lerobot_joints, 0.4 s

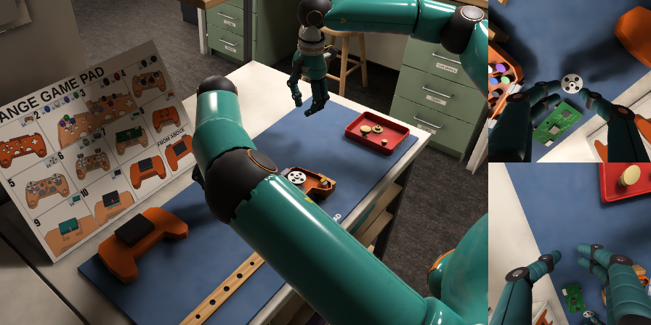R joints 125 68 -90 73 -73 91 43, 610 -283 101, 0 0 -100, -98 20 0, 24, tips 0 -21 146, 12 20 146, -12 20 147. L joints 136 32 -110 60 -56 76 83, 614 26 47, 0 0 -100, 81 59 0, 27, tips 0 23 146, 12 -21 147, -12 -22 147. Torso joints 380. Base. Camera 147 525 720, 47 -58 -66, -78 -63 0
{"right_j1.pos": 125.3, "right_j2.pos": 67.6, "right_j3.pos": -90.3, "right_j4.pos": 72.9, "right_j5.pos": -73.0, "right_j6.pos": 90.6, "right_j7.pos": 43.1, "right_grip.pos": 19, "right_thumb_x.pos": 0.0, "right_thumb_y.pos": -21.3, "right_thumb_z.pos": 145.6, "right_index_x.pos": 11.5, "right_index_y.pos": 19.5, "right_index_z.pos": 146.2, "right_middle_x.pos": -11.5, "right_middle_y.pos": 19.6, "right_middle_z.pos": 146.7, "left_j1.pos": 135.6, "left_j2.pos": 32.4, "left_j3.pos": -110.3, "left_j4.pos": 59.9, "left_j5.pos": -55.8, "left_j6.pos": 75.8, "left_j7.pos": 82.8, "left_grip.pos": 21, "left_thumb_x.pos": 0.0, "left_thumb_y.pos": 22.7, "left_thumb_z.pos": 145.6, "left_index_x.pos": 11.5, "left_index_y.pos": -21.3, "left_index_z.pos": 146.9, "left_middle_x.pos": -11.5, "left_middle_y.pos": -21.6, "left_middle_z.pos": 146.5, "t1.pos": 379.6, "forward.pos": 0.0, "left.pos": 0.0, "turn_left.pos": 0.0}

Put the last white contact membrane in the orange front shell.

{"right_j1.pos": 125.3, "right_j2.pos": 67.5, "right_j3.pos": -90.3, "right_j4.pos": 72.5, "right_j5.pos": -73.0, "right_j6.pos": 90.7, "right_j7.pos": 42.5, "right_grip.pos": 13, "right_thumb_x.pos": 0.0, "right_thumb_y.pos": -16.3, "right_thumb_z.pos": 145.6, "right_index_x.pos": 11.5, "right_index_y.pos": 16.0, "right_index_z.pos": 146.2, "right_middle_x.pos": -11.5, "right_middle_y.pos": 15.1, "right_middle_z.pos": 146.7, "left_j1.pos": 135.4, "left_j2.pos": 32.5, "left_j3.pos": -110.3, "left_j4.pos": 60.0, "left_j5.pos": -55.9, "left_j6.pos": 75.6, "left_j7.pos": 82.8, "left_grip.pos": 21, "left_thumb_x.pos": 0.0, "left_thumb_y.pos": 23.0, "left_thumb_z.pos": 145.6, "left_index_x.pos": 11.5, "left_index_y.pos": -21.4, "left_index_z.pos": 146.8, "left_middle_x.pos": -11.5, "left_middle_y.pos": -21.7, "left_middle_z.pos": 146.4, "t1.pos": 379.6, "forward.pos": 0.0, "left.pos": -0.1, "turn_left.pos": 0.0}
